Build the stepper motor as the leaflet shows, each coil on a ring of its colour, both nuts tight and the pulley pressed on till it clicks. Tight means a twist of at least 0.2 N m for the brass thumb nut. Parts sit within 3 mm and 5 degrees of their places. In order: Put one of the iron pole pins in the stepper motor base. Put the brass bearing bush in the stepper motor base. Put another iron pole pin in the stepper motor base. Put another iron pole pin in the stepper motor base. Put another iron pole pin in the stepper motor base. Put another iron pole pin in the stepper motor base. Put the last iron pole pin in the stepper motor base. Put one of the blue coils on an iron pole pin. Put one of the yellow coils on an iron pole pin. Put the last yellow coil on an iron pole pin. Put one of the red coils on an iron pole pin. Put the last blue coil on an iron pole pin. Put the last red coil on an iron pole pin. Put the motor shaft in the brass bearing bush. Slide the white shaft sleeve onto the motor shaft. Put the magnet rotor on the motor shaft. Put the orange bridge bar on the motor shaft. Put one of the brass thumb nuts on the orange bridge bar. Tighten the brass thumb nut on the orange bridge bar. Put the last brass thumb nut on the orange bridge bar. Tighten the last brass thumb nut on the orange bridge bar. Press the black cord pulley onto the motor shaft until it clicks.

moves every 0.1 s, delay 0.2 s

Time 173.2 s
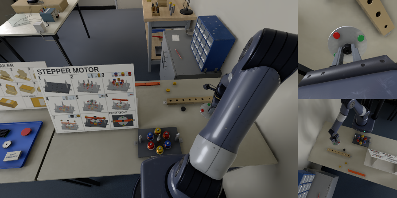C553 R589667354501600500544500590025e563541309 E497553

R454486475500497501500
R453486475
R453487475499498500500
R453486475500497500500
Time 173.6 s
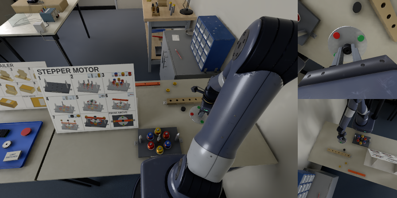C553 R569661344500600500541500591025e551532299 E497553

R454486476500497501500
R453486475500498501500
R454486476500498501500
R454486476500498501500
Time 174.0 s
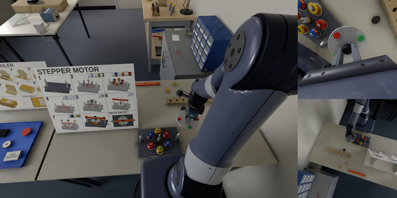C553 R548655333501600500537500593025e540527285 E497553

R455487477499498501500
R454488476499497500500
R456494478
R461502480500498501500
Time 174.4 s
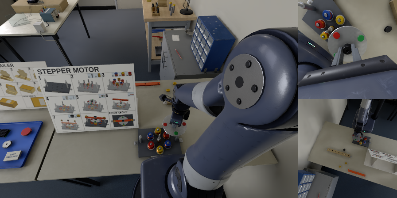C553 R528649323501600500534500594025e535524271 E497553

R474511487
R486516493
R495513498
R499507500
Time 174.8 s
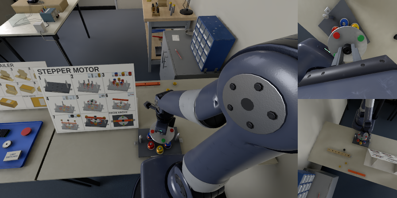C553 R516653317501600500532500595025e533524273 E497553

hold
hold
hold
R499504500500500499500
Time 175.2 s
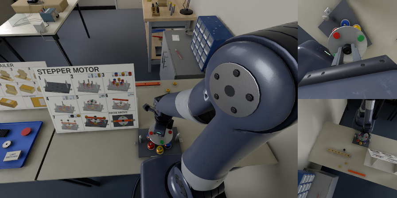C553 R515655317500600500532500595025e532525275 E497553

R498508499499500498500
R498509499
R500508500500500499500
R501510500
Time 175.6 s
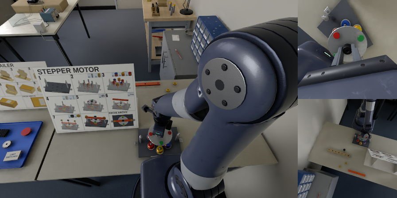C553 R514658317502600499532501595025e529526280 E497553

R501513500
R501515500
R501517500
R500518500
